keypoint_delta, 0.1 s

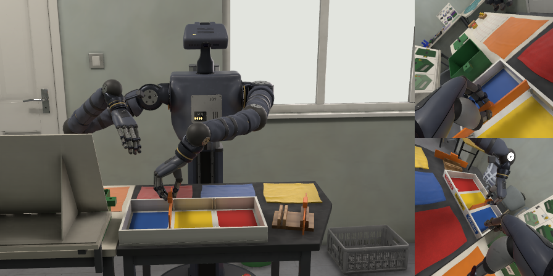R -278 459 1691, 0 100 0, 54 0 -84, 96, tips 15 -12 123, 21 106 124, 4 106 125, -13 107 122, -28 104 102. L -126 553 1457, 4 100 1, 100 -4 -6, 8, tips 15 -33 124, 22 -56 124, 6 -55 125, -12 -53 121, -28 -54 109. Base. Camera 661, 0 25 97, 100 1 0

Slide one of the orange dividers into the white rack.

R500500500t500500500i500500500m500500500r500500500l500500500 L500503500492501500508500499t497471487i498513494m500512493r501506497l500500500 B500500500
